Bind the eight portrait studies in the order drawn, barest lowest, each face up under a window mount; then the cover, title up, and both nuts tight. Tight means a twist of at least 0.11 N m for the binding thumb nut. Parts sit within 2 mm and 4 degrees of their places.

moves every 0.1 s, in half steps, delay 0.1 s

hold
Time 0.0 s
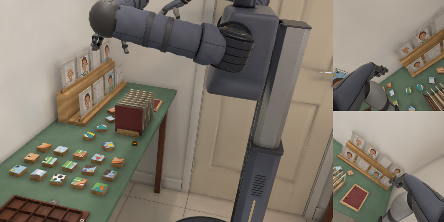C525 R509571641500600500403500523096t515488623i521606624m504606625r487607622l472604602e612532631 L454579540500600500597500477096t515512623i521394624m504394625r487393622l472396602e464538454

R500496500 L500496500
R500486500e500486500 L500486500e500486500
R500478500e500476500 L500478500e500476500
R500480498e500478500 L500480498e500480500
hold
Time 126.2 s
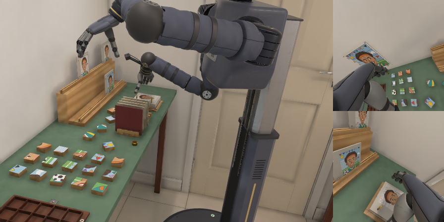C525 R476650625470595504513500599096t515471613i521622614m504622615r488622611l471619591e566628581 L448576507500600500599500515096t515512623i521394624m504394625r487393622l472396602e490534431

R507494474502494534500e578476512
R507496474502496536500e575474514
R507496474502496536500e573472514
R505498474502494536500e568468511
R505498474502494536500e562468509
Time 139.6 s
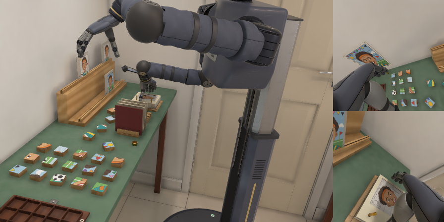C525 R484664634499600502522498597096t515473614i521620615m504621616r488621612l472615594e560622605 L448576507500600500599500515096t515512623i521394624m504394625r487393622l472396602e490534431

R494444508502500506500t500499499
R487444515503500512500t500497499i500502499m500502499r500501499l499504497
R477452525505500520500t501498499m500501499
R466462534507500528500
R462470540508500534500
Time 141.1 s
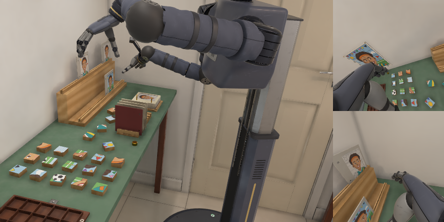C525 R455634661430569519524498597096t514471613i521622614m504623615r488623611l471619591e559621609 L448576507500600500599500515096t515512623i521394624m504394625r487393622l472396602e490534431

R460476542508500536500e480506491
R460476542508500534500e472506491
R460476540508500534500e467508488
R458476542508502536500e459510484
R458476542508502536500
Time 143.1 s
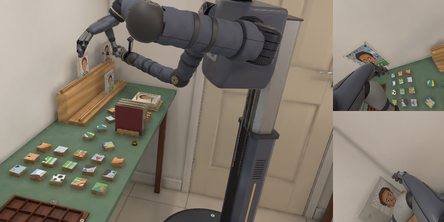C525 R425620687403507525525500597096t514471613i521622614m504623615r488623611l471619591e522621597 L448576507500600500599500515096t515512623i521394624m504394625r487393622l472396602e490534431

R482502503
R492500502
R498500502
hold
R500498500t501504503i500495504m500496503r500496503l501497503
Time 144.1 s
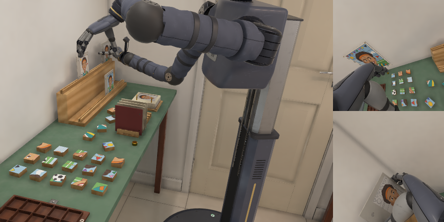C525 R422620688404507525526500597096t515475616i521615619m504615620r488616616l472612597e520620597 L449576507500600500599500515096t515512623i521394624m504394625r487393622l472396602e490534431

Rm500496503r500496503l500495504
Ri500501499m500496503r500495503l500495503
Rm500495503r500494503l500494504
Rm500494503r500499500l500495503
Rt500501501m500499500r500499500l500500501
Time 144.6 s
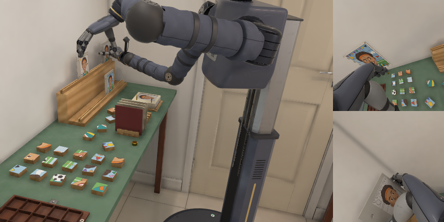C525 R422620688404507526526500597096t515473614i521615618m504609624r488612619l472604602e520620597 L449576507500600500599500515096t515512623i521394624m504394625r487393622l472396602e490534431

Rt500505503i500498501m500499500r500498501
R502498498500500502500t500508504i500496502m500498500r500498501
R506492496500500504500t500508504i500495502m500496501r500497501
R506478498502500504500t500505502m500495500r500495501
R506468500t499507503i500494503m500492502l500499500
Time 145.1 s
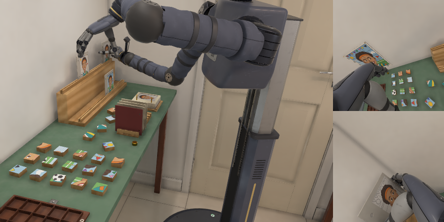C525 R423618687403505525525500597096t516478618i521613619m504610624r488612619l472604603e521621597 L448576507500600500599500515096t515512623i521394624m504394625r487393622l472396602e490534431

R512466499t498506502r500496501
R520472495t497506502r500497501
R535482486498500494500
R545490476497500486500
R548504468493500476500t496505501l499504498
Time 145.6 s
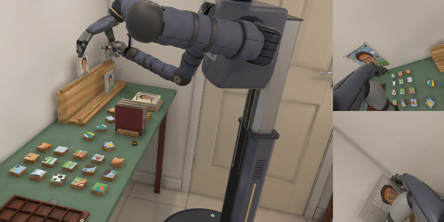C525 R430612684404510526526500597096t516479618i521613620m504609625r487611619l473600605e534622603 L448576507500600500599500515096t515512623i521394624m504394625r487393622l472396602e490534431

R546520462491500470500
R542528458494498466500e567494527
R540530458494498466500e559492525
R542530458492500466500t498504501r501496502e547490518
R542530460492500464500
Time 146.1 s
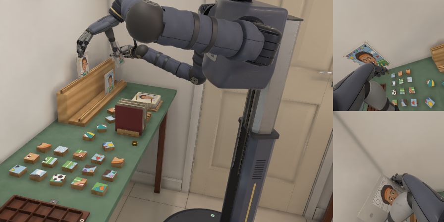C525 R442620673412541524526499597096t514478617i521613620m504609625r487612619l472604603e551621610 L448576507500600500599500515096t515512623i521394624m504394625r487393622l472396602e490534431

R542530460492498464500
R542530460492498464500r501494502
R540530460492500464500
R540530460492500464500e516496509
R540532460492500466500e512494509
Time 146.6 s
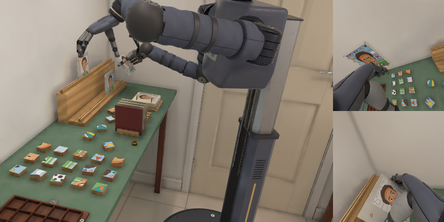C525 R454630662431570519525498597096t515478618i521613620m504609625r488611620l472604603e558619612 L448576507500600500599500515096t515512623i521394624m504394625r487393622l472396602e490534431

R540532460492500466500t498504501m501492501r500493502
R540530462492500464500
R538530462492500464500
R538532462492500464500
R538532460492500466500e498498504
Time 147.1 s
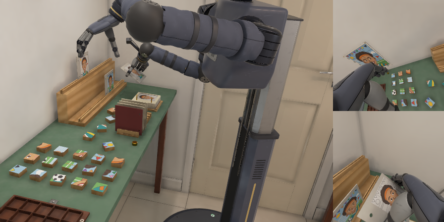C525 R466639650457590513524498597096t516478618i521613620m504609625r488611620l472604603e559619612 L448576507500600500599500515096t515512623i521394624m504394625r487393622l472396602e490534431

R538532460492500466500
R540532460492498464500
R538534460492498464500
R536534460492500466500
R534536464492500468500
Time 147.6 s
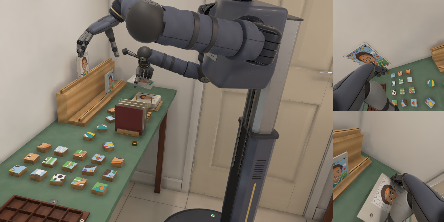C525 R478649639489599505522497597096t516478618i521613620m504609625r488611620l472604603e557619611 L449576507500600500599500515096t515512623i521394624m504394625r487393622l472396602e490534431

R531534469493500472500
R521530479497500482500
R511524488498500490500e498502500
R504514494498500496500e498500504
hold
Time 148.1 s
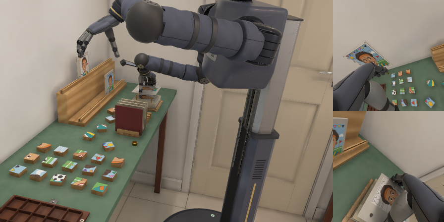C525 R484656634504600502522497597096t516478618i521613620m504609625r488611620l472604603e556620610 L449576507500600500599500515096t515512623i521394624m504394625r487393622l472396602e490534431

hold
hold
R502506502500498504500
R504512504502498508500
R504514502
R502514500
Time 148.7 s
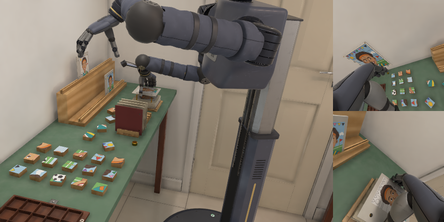C525 R484658634501600503521497598096t516478618i521613620m504609625r488611620l472604603e559620610 L448576507500600500599500515096t515512623i521394624m504394625r487393622l472396602e490534431

R500516500
R500514500
R500508500
hold
hold
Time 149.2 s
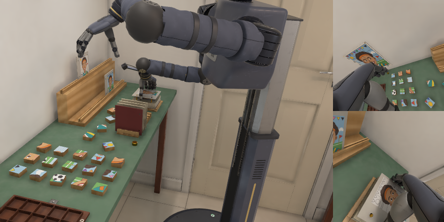C525 R484661634501600503521497598096t516478618i521613620m504609625r488611620l472604603e559621609 L448576507500600500599500515096t515512623i521394624m504394625r487393622l472396602e490534431

hold
R500508500
R500514500t499504501i500496501m500494501r501496501
R500510500t499501501i500499501m500498501r500499501
Rt499499500i500501500m500501500r500501500
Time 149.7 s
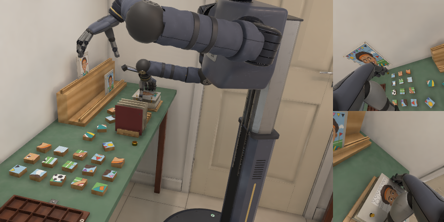C525 R484663634501600503521497598096t516478618i521613620m504609625r488611619l472604603e559621608 L448576507500600500599500515096t515512623i521394624m504394625r487393622l472396602e490534431

Rt500498499i500502499m500502499r500502499l500502499
Rt505497498i500503498m500503498r500503498l500504497
Rt500496497i500504497m500504497r500503497
Rt497494496i500505496m500511492r500507495l500512491
Rt496498498m500509493r500507495
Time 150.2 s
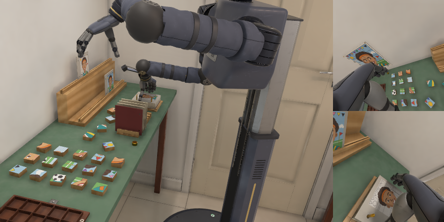C525 R484663634500600503521497598096t516472614i521618617m504616621r488616616l472607600e559621608 L448576507500600500599500515096t515512623i521394624m504394625r487393622l472396602e490534431

Rt499501500
Rm500501499l499504496
hold
hold
R502478498
R502456496500500504500i500501499m500501499r500501499l499504497
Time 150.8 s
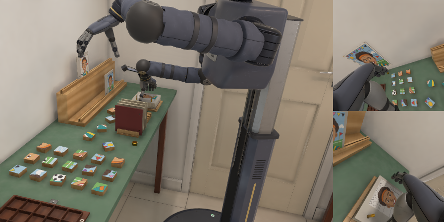C525 R484662634500600503521497598096t515473614i521620615m504621616r488621613l472615595e559621609 L448576507500600500599500515096t515512623i521394624m504394625r487393622l472396602e490534431

R500450492502498510500
R503456486501496516500t500498499i500502499r500502499l499504496e524494503
R503470478503496524500m500501499r500501499l500502498e540494494
R503486472502494532500
R503492470502492534500
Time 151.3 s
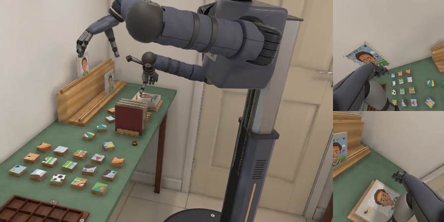C525 R484652630482598504518499598096t515471613i521622614m504623615r487623611l471619590e568620607 L448576507500600500599500515096t515512623i521394624m504394625r487393622l472396602e490534431

R503492470504494536500
R502492468504494536500
R502494468502494536500e561486475
R501494470502494536500
R501494470504492536500
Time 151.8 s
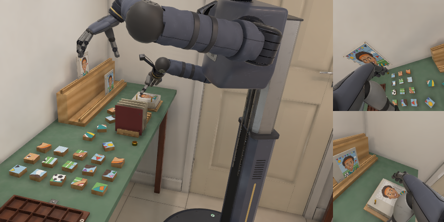C525 R483649621450586505512501599096t515471613i521622614m504623615r487623611l471619590e584617600 L448576507500600500599500515096t515512623i521394624m504394625r487393622l472396602e490534431

R503494470504492536500
R503492470502494536500e549476486
R501494470502494534500e540472504
R499496472504494534500e534474506
R499498472502492536500e530478497
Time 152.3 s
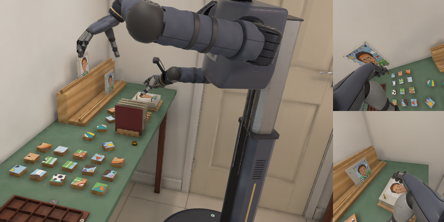C525 R482647613424565504505500600096t515471613i521622614m504623615r487623611l471619590e597610596 L448575507500600500599500515096t515512623i521394624m504394625r487393622l472396602e490534431

R499498470502492536500e529486481
R499498470500488532500
R500498468499484530500
R499500470497478524500
R497502472495472518500
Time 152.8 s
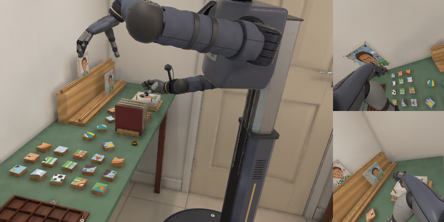C525 R481646604409541491491501600096t515471613i521622614m504623615r487623611l471619590e603607592 L449576507500600500599500515096t515512623i521394624m504394625r487393622l472396602e490534431

R495502476493468514500
R495502476494466510500e515494475
R495504476494464508500e514512409
R497504476494466508500e498528372
R497508474494466508500e480530383
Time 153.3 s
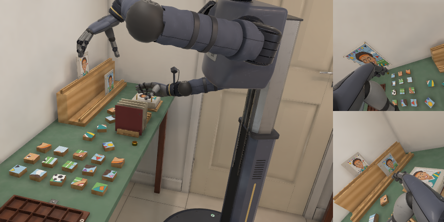C525 R480646596414531460460504591096t515471613i521622614m504623615r487623611l471619590e606608578 L449576507500600500599500515096t515512623i521394624m504394625r487393622l472396602e490534431

R497508472494466508500e475524439
R495508474494466508500e482516499
R495510478494466508500e486512537
R493510478494464508500e485510553
R493508474494464508500e481508559
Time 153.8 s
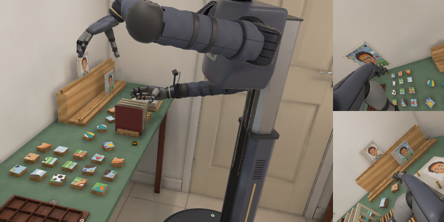C525 R480649588429522433432505573096t515471613i521622614m504623615r487623611l471619590e601612577 L449576507500600500599500515096t515512623i521394624m504394625r487393622l472396602e490534431

R493508472494466508500e479506563
R493510474494466508500e475506565
R491510476494466508500e469508567
R491510474494466508500e463506566
R493510472496466508500e459504562
